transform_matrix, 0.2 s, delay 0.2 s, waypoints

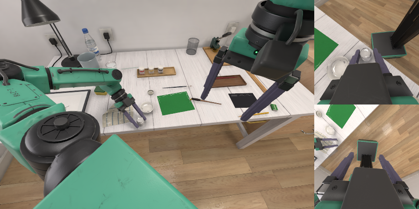R 329 36 338, 0 0 -100, 0 -100 0, 80. L 284 293 28, 0 -71 -71, -100 0 0, 41. Camera 110 48 555, 46 38 -80, 63 -78 0
right matrix: 1.000 0.001 -0.002 0.329 0.001 -1.000 -0.002 0.036 -0.002 0.002 -1.000 0.338; gripper: 0.080
left matrix: 0.000 -1.000 0.000 0.284 -0.705 0.000 -0.709 0.293 0.709 0.001 -0.705 0.028; gripper: 0.041

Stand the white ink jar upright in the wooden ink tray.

right matrix: 1.000 0.001 -0.001 0.329 0.001 -1.000 -0.001 0.036 -0.001 0.001 -1.000 0.338
left matrix: 0.003 -1.000 -0.002 0.284 -0.704 -0.001 -0.710 0.293 0.710 0.004 -0.704 0.028; gripper: 0.038
